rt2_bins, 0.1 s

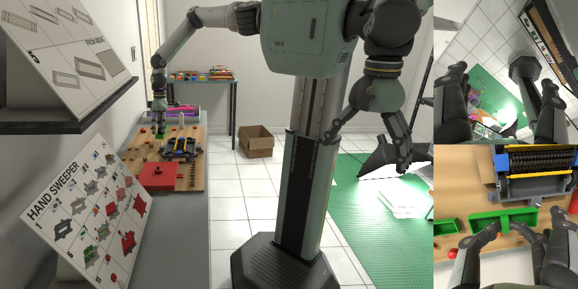R 277 -597 903, 11 11 -99, 69 71 16, 9, tips 0 -15 145, 23 82 144, 0 12 147, -23 78 145. L 454 359 1159, 0 0 -100, 0 -100 0, 126, tips 0 76 145, 23 -74 147, 0 -74 147, -23 -74 147. Base. Camera 1032 502 1400, -66 -63 -41, -69 72 0

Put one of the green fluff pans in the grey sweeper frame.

0 122 148 131 129 127 128 255 128 128 128 128 128 128 128 128 128 128 128 128 128 128 128 128 128 128 0 128 128 128 128 128 128 128 128 128 128 128 128 128 128 128
